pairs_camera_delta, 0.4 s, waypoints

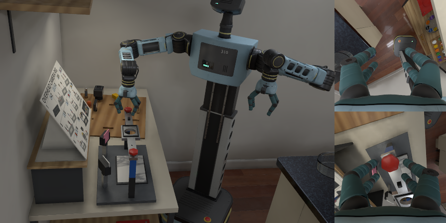R -196 -5 1552, -9 88 46, 98 16 -12, 52, tips 18 -34 131, 19 34 131, -19 34 131, -19 -34 131. L 401 -13 1360, -9 88 46, -89 -28 37, 60, tips 19 38 131, 19 -38 131, -19 -37 131, -19 38 131. Base. Camera 978, 9 -88 -46

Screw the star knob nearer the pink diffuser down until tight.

R: position x=+12 y=+0 z=+2 rotation rx=+3.9 ry=-37.3 rz=-19.4 grip=-1 thumb thumb_x=+0 thumb_y=+0 thumb_z=+0 index index_x=+0 index_y=-1 index_z=+0 middle middle_x=+0 middle_y=+0 middle_z=+0 ring ring_x=+0 ring_y=+0 ring_z=+0 | L: position x=+0 y=+0 z=+0 grip=+1 thumb thumb_x=+0 thumb_y=+0 thumb_z=+0 index index_x=+0 index_y=+1 index_z=+0 middle middle_x=+0 middle_y=+0 middle_z=+0 ring ring_x=+0 ring_y=+0 ring_z=+0 | base forward=+0 left=+0 turn_left=+0.0
